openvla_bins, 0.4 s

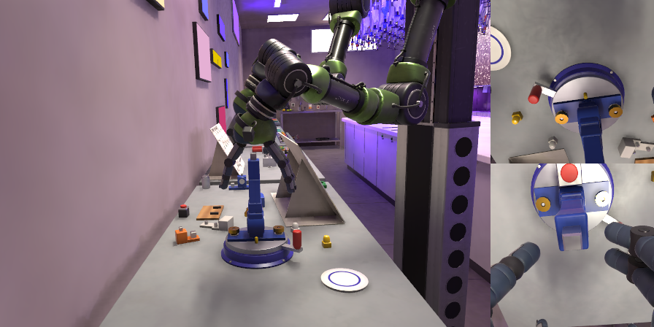R 20 -40 947, 5 98 18, 100 -4 -4, 52, tips 0 -35 145, 12 34 147, -12 34 147. L 25 43 774, 4 98 18, -96 -1 29, 126, tips 0 75 145, 12 -74 147, -12 -74 147. Base. Camera 415, -4 -98 -18

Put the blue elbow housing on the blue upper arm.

128 121 131 128 133 129 117 128 128 128 128 128 128 128 128 128 128 128 128 128 128 128 255 128 128 128 128 128 128 128 128 128 128 128 128
